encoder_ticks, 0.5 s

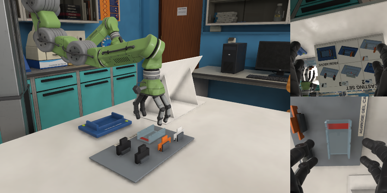R joints 45 13 48 40 136 127 -33, 444 -557 990, 1 1 -100, -55 84 0, 82, tips 18 -49 146, 18 49 147, -18 49 147, -18 -49 147. L joints -10 -14 56 91 152 141 -11, 483 18 1129, 24 -48 -85, 93 35 7, 126, tips 18 74 147, 18 -74 147, -18 -74 147, -18 74 147. Torso joints 842. Base. Camera 179 -1302 1297, 30 91 -28, 95 -31 0
2559,2199,2598,2503,3591,3490,1675,82,18,-49,146,18,49,147,-18,49,147,-18,-49,147,1937,1886,2680,3085,3781,3655,1922,126,18,74,147,18,-74,147,-18,-74,147,-18,74,147,842,0,0,2048

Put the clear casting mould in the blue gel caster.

2556,2206,2549,2511,3620,3433,1712,82,18,-49,146,18,49,147,-18,49,147,-18,-49,147,1937,1886,2680,3085,3781,3655,1922,126,18,74,147,18,-74,147,-18,-74,147,-18,74,147,842,0,0,2048
